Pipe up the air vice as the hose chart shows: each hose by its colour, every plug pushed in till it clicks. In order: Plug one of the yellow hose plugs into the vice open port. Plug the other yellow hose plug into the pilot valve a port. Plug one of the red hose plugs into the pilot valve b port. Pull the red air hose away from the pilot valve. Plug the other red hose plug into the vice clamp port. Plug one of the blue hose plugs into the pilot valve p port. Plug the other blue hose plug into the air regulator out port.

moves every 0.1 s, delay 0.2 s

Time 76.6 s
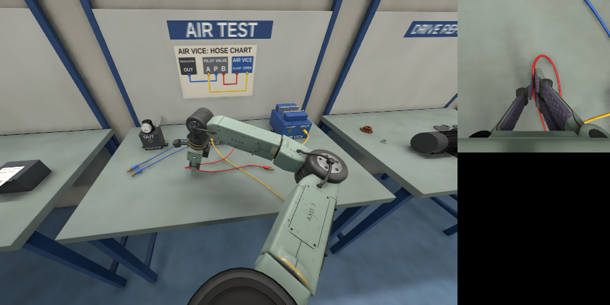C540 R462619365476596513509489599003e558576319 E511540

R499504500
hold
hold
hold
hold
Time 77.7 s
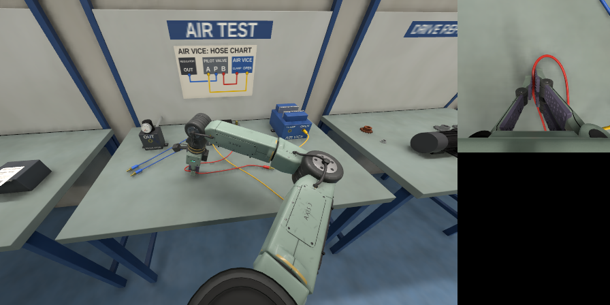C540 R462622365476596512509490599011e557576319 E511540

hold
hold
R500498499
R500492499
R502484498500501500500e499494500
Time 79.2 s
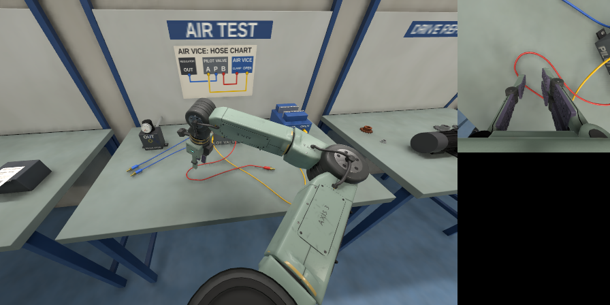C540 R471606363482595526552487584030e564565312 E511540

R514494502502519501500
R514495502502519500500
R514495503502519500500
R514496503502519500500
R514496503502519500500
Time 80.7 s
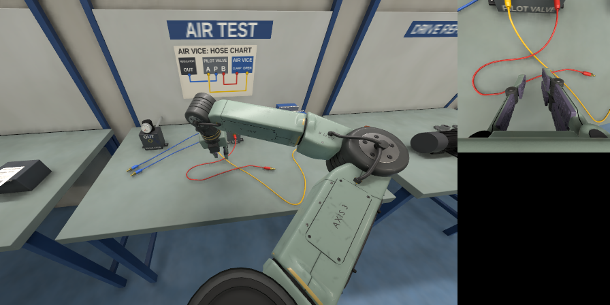C540 R494599368520590538598483490030e564549306 E511540

R514498505501518498500
R514498504501519498500
R514499504502519498500
R514499505502519498500
R514498505501518498500
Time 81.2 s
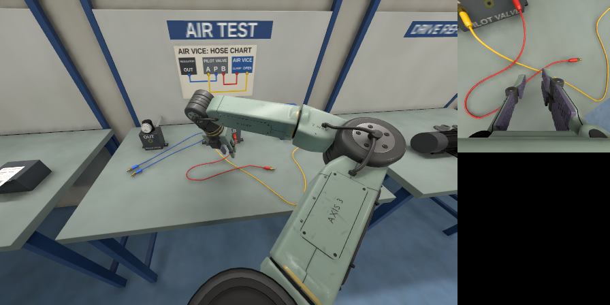C540 R502598370535589531588481456030e560545307 E511540

R514498505501519498500
R514499505501519498500
R514499505501518498500
R515500506501519498500
R514500506501518498500
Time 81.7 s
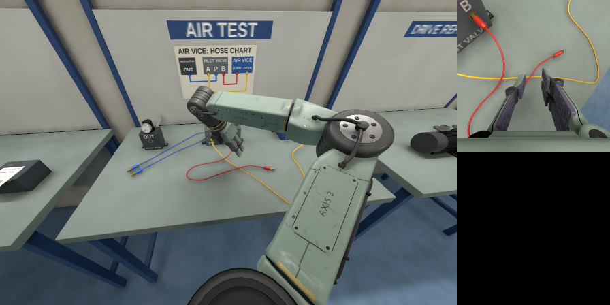C540 R510598373546587518566479428030e555543310 E511540

R515500505500519497500e493504508
R515500505500518497500
R515501505500518498500
R515501505500519498500
R515501506500519498500
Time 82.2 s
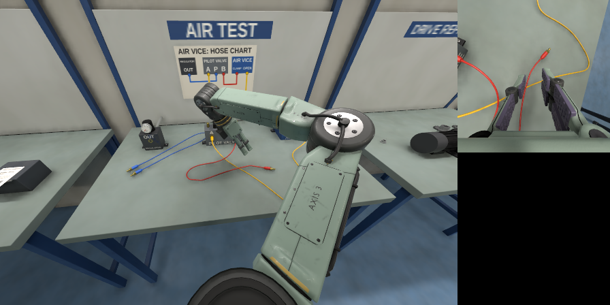C540 R517598376553585502540478411030e552545314 E511540

R515502506500519497500
R515503506500518497500e490499506
R516503506500519498500e488495505
R515503506500519498500e487495505
R515504506499518498500e487497506
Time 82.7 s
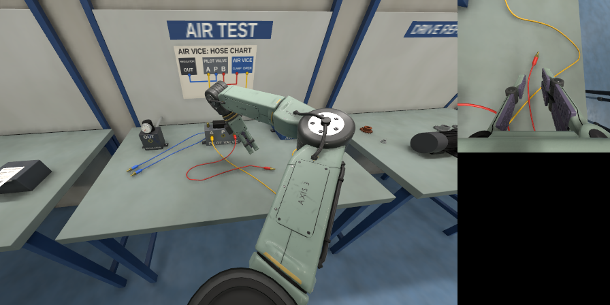C540 R525599379553583483505476403030e546545318 E511540

R514506505499517498500e487499507
R514509505499516498500e490503506
R513511504500513499500e493504506
R510512503500509499500
R505510501500504499500
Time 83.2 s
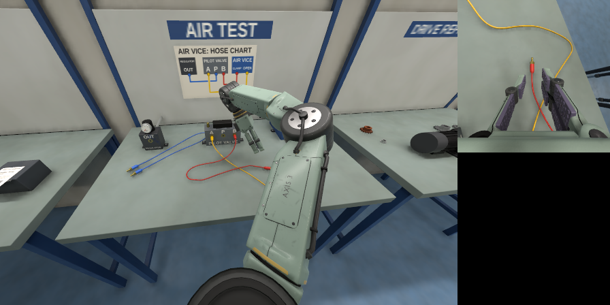C540 R533602382547580464473475407030e540546321 E511540

R502506500
R500502500500500500500
R500500500
hold
R501501499
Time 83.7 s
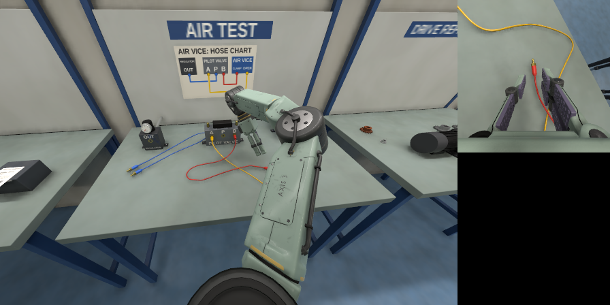C540 R535606382546580461467475409030e540548322 E511540

R502504497500498500500
R504510494500496500500
R507518490500492500500
R509524488500491500500
R510525488500493500500
R509523490500496501500
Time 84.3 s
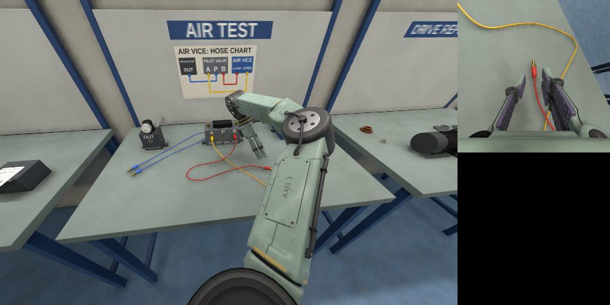C540 R537612379549580465475475407030e546547319 E511540

R507518493500498501500
R505512496
R503508498
R502505498
hold
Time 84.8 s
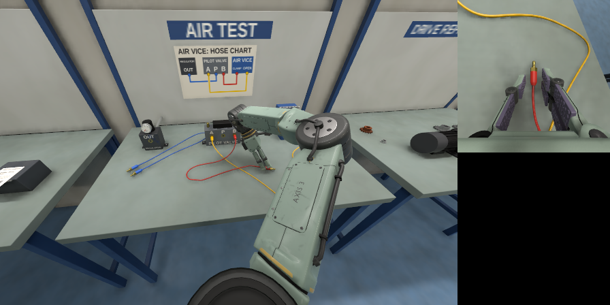C540 R541622375550580468480475405030e551549317 E511540

hold
R500501500500500500470
hold
hold
hold
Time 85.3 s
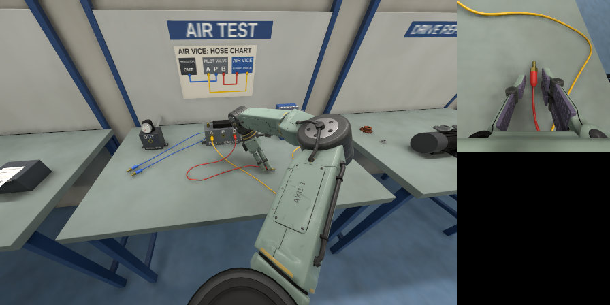C540 R541622375550580468480475405025e551549317 E511540

hold
hold
hold
hold
hold
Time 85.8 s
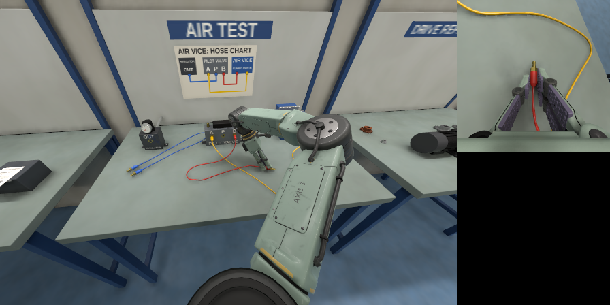C540 R542622375550580468480475405013e551549317 E511540

R500495500
R501490500
R502484502500496500500
R503480505500491500500
R505478507500487500500
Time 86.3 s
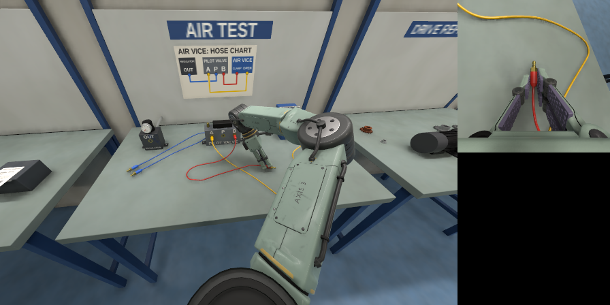C540 R542618375551580469482475405012e551547316 E511540

R506480508500487499500
R505484506500490499500
R504489504500494500500
R502494502500497500500
hold
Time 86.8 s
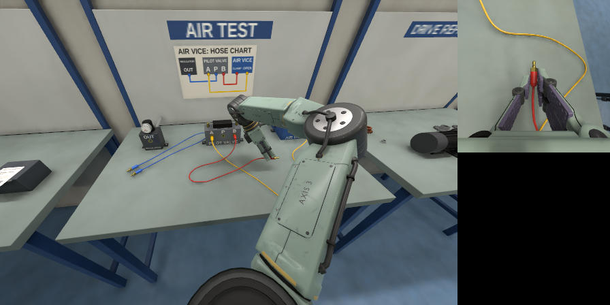C540 R545609378556580480501475403012e551541312 E511540

hold
hold
R503496502500498500500
R506491503500496500500
R509488505500492501500
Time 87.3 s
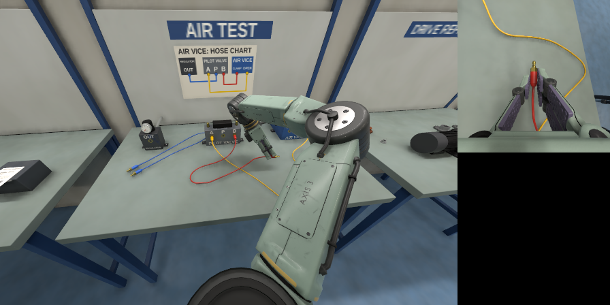C540 R545608379557580481503475403012e551541312 E511540

R511488506500488500500
R514489507500484500500e515501488
R515490508500482500500e520505486
R517492508500482500500e522509486
R517493509500481500500e522509485
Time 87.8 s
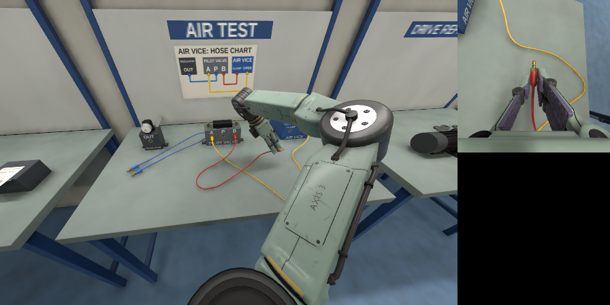C540 R552601382559580497529475408012e557539306 E511540

R518495510500481500500e522512485
R519495510500481500500e521511484
R519496510500482500500e520511484
R518498510500482500500e520515485
R519499511500481500500e519514484
